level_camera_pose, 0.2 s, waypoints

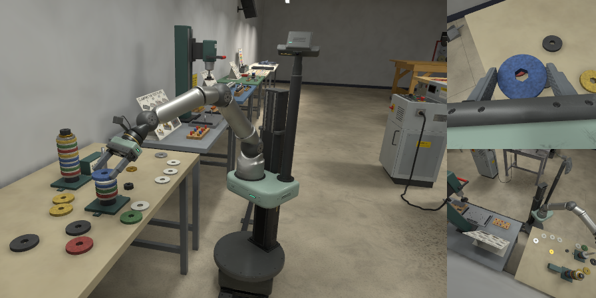R -360 400 899, -47 57 -67, -82 0 57, 74. Base. Camera 601, 1 33 94, 100 -3 0
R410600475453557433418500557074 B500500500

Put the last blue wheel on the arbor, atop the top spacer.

R407591484448557437423500564065
